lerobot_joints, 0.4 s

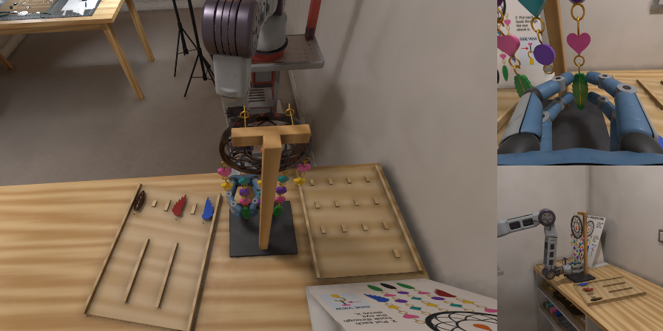R joints 16 72 116 -17 -97 88, 865 -111 908, 100 1 0, 1 -100 0, 16, tips 19 -16 146, 18 16 146, -18 18 146, -18 -18 147. Torso joints 513. Base. Camera 1146 -105 1551, -56 1 -83, 6 100 -2
{"j1.pos": 16.1, "j2.pos": 72.0, "j3.pos": 115.5, "j4.pos": -16.6, "j5.pos": -97.2, "j6.pos": 87.8, "grip.pos": 13, "thumb_x.pos": 18.5, "thumb_y.pos": -16.3, "thumb_z.pos": 146.1, "index_x.pos": 18.4, "index_y.pos": 16.2, "index_z.pos": 145.9, "middle_x.pos": -18.4, "middle_y.pos": 18.3, "middle_z.pos": 146.4, "ring_x.pos": -18.4, "ring_y.pos": -17.8, "ring_z.pos": 146.8, "t1.pos": 512.9, "forward.pos": 0.0, "left.pos": 0.0, "turn_left.pos": 0.0}

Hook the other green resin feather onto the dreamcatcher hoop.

{"j1.pos": 16.1, "j2.pos": 71.9, "j3.pos": 115.5, "j4.pos": -16.6, "j5.pos": -97.2, "j6.pos": 87.8, "grip.pos": 16, "thumb_x.pos": 18.5, "thumb_y.pos": -19.2, "thumb_z.pos": 146.2, "index_x.pos": 18.4, "index_y.pos": 18.8, "index_z.pos": 145.9, "middle_x.pos": -18.4, "middle_y.pos": 20.2, "middle_z.pos": 146.5, "ring_x.pos": -18.4, "ring_y.pos": -19.8, "ring_z.pos": 147.0, "t1.pos": 512.9, "forward.pos": -0.2, "left.pos": 0.0, "turn_left.pos": 0.0}
